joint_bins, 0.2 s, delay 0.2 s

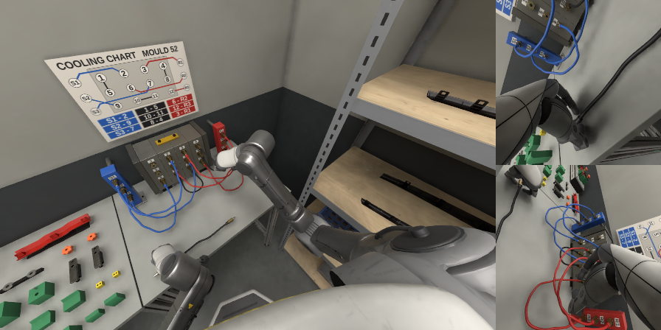R joints 23 12 -21 126 28 -92 -40, 587 -96 205, 45 -12 -88, 25 97 0, 9, tips 17 32 122, 18 69 124, 7 47 80, -11 43 71. L joints -10 15 -47 117 -42 -99 51, 366 216 5, -11 38 -92, -94 -35 -3, 9, tips 17 -33 122, 18 -69 123, 7 -47 80, -11 -44 71. Torso joints 873. Base. Camera 129 -26 712, 65 -22 -73, -32 -95 0

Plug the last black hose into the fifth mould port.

128 128 128 128 128 128 128 23 128 128 128 128 128 128 128 128 128 128 128 128 128 128 128 128 128 128 128 11 129 124 128 129 131 128 128 128 128 128 128 128 128 128 128 128
